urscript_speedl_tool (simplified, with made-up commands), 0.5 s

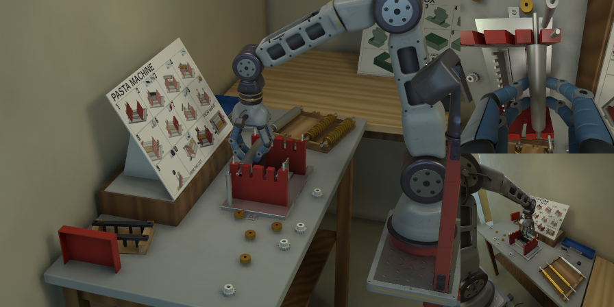R 17 875 1670, -1 100 0, -94 -1 35, 21, tips 19 -18 146, 18 19 146, -18 19 146, -18 -18 146. Base. Camera 976, -2 46 89, 100 5 0

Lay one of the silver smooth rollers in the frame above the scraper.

speedl(in_tool([0.000, 0.000, 0.024, 0.00, 0.00, 0.00]), a=5)
rq_move(243)
set_thumb([0.000, 0.000, 0.000])
set_index([0.000, 0.000, 0.000])
set_middle([0.000, 0.000, 0.000])
set_ring([0.000, 0.000, 0.000])
set_base([0.000, 0.000, 0.000])
